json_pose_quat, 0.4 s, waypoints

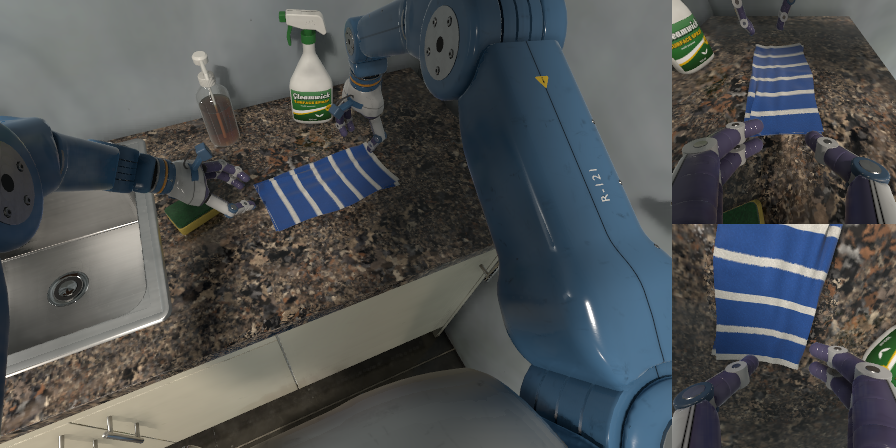R 695 -314 80, 9 -2 -100, 93 36 7, 55, tips 0 -37 146, 12 36 147, -12 36 146. L 640 -36 74, 4 -76 -65, -100 -1 -5, 45, tips 0 32 145, 12 -30 147, -12 -31 146. Camera 147 -27 631, 52 -22 -82, -38 -92 1
{"right": {"position": [0.695, -0.314, 0.080], "rotation": [0.042, 0.564, 0.825, 0.014], "gripper": 0.055, "thumb": [0.000, -0.037, 0.146], "index": [0.012, 0.036, 0.147], "middle": [-0.012, 0.036, 0.146]}, "left": {"position": [0.640, -0.036, 0.074], "rotation": [0.278, 0.637, -0.648, 0.312], "gripper": 0.045, "thumb": [0.000, 0.032, 0.145], "index": [0.012, -0.030, 0.147], "middle": [-0.012, -0.031, 0.146]}}

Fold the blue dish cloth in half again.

{"right": {"position": [0.662, -0.286, 0.079], "rotation": [0.024, 0.342, 0.939, 0.007]}, "left": {"position": [0.586, 0.001, 0.081], "rotation": [0.344, 0.519, -0.671, 0.403], "index": [0.012, -0.031, 0.146], "middle": [-0.012, -0.032, 0.146]}}
